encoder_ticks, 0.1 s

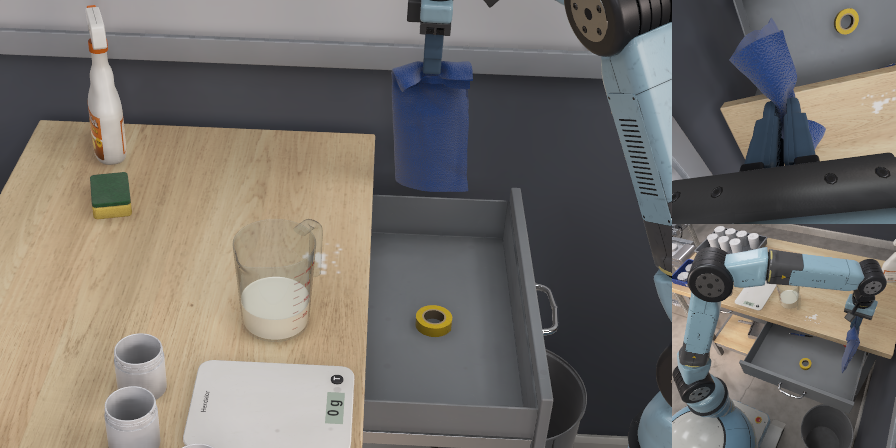R joints 34 23 -29 85 11 76 -61, 542 -531 1151, 0 0 -100, 4 100 0, 8. Camera 635 1134 1990, 3 -82 -57, -100 -5 2
2433,2306,1723,3010,2175,2908,1355,8

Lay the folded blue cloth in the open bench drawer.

2445,2321,1735,3062,2182,2841,1314,5
